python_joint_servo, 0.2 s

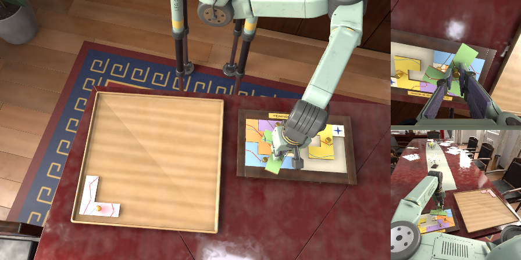R joints -80 110 87 107 70 87 -35, 654 193 108, 0 0 -100, 14 -99 0, 14. Torso joints 580. Base. Camera 958 -45 1050, -36 -1 -93, -3 100 0
arm.servo_j([-1.399, 1.913, 1.518, 1.868, 1.224, 1.519, -0.614])
arm.gripper.move(0.014)
torso.move(0.580)
base.move(0.000, 0.000, 0.000)

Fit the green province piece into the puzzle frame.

arm.servo_j([-1.478, 1.925, 1.550, 1.842, 1.227, 1.500, -0.762])
arm.gripper.move(0.008)
